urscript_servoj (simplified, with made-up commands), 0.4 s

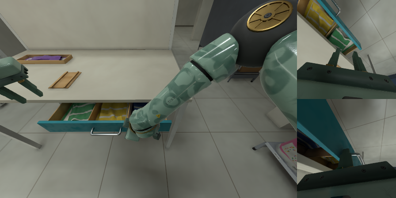R joints 132 -7 -132 113 -141 41 54, 471 88 752, 37 37 -85, -93 21 -31, 0. L joints 132 80 -94 113 -125 121 27, 484 411 948, 17 0 -99, -57 82 -10, 39. Torso joints 158. Base. Head 0 46. Camera 234 0 1190, 70 0 -72, 0 -100 0
right: servoj([2.3101, -0.1159, -2.3006, 1.9745, -2.4529, 0.7214, 0.9450])
right: rq_move(255)
left: servoj([2.3096, 1.3965, -1.6455, 1.9762, -2.1890, 2.1191, 0.4750])
left: rq_move(164)
set_torso([0.158])
set_base([0.000, 0.000, 0.0000])
set_head([-0.0006, 0.7971])

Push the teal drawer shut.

right: servoj([2.2463, -0.0710, -2.3001, 1.8968, -2.5366, 0.7431, 0.8703])
right: rq_move(254)
left: servoj([2.3043, 1.3965, -1.6481, 1.9748, -2.1872, 2.1115, 0.4777])
set_torso([0.160])
set_base([0.000, 0.000, -0.0001])
